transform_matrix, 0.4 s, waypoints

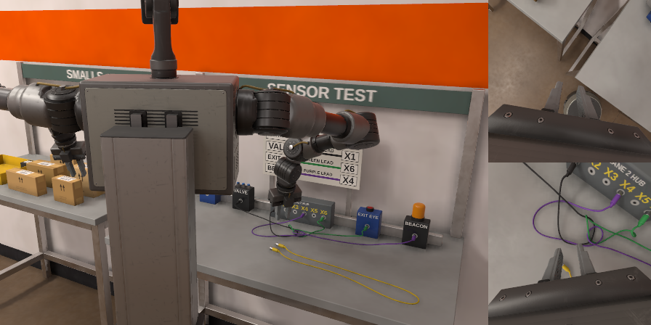R 481 -311 98, 32 5 -95, 38 -92 7, 28. L 426 418 261, 34 -6 -94, -1 -100 6, 28. Base. Camera -1036 -271 760, 95 6 -29, 7 -100 1
right matrix: 0.868 0.378 0.321 0.481 0.381 -0.923 0.055 -0.311 0.317 0.075 -0.946 0.098; gripper: 0.028
left matrix: 0.941 -0.011 0.337 0.426 0.011 -0.998 -0.061 0.418 0.337 0.061 -0.939 0.261; gripper: 0.028
base: 0.000 0.000 0.000

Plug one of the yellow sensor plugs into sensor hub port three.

right matrix: 0.596 0.771 0.223 0.406 0.722 -0.636 0.271 -0.331 0.351 0.000 -0.936 0.080
left matrix: 0.941 -0.010 0.338 0.426 0.011 -0.998 -0.061 0.419 0.338 0.061 -0.939 0.261
